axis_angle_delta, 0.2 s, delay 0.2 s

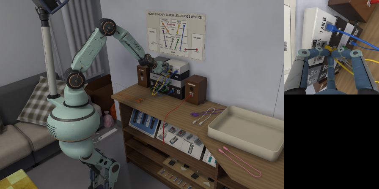R 624 -213 234, 80 -9 -59, -57 21 -80, 5, tips 0 -15 136, 7 3 134, -8 2 134. Base. Camera -704 -1300 923, 62 64 -45, 69 -72 -7

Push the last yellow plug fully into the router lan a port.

position: -0.4 0.0 -0.1; rotation: 0.05 -0.84 0.54 0.1; gripper: 0.0; thumb: 0.0 0.0 0.1; index: -1.0 -0.4 -0.6; middle: 1.0 -0.2 -0.5
